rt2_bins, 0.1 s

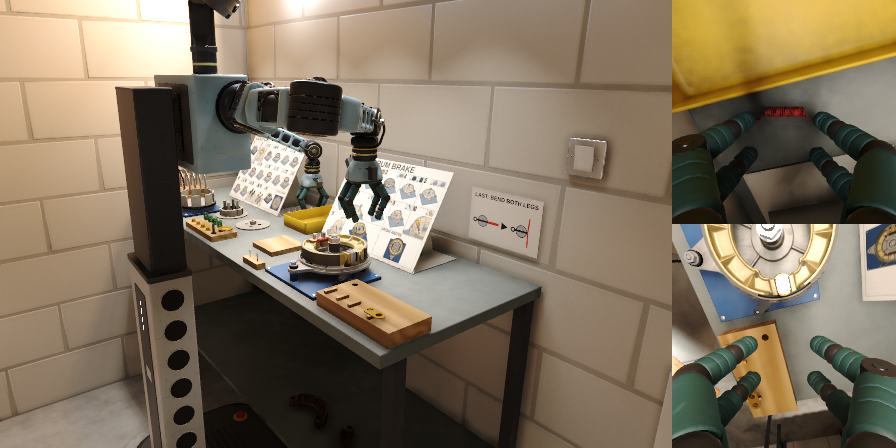R 303 -336 200, 0 0 -100, 99 -17 0, 45, tips 19 -30 131, 19 30 131, -19 30 131, -19 -30 131. L 562 328 35, 0 3 -100, -98 21 0, 49, tips 19 33 131, 19 -33 131, -19 -33 131, -19 32 131. Base. Camera -413 -1270 527, 54 79 -29, 83 -56 0

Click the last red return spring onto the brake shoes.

0 128 128 128 128 128 128 152 128 128 128 128 128 128 128 128 128 128 128 128 128 128 126 129 128 129 143 128 128 128 128 128 128 128 128 128 128 128 128 128 128 128
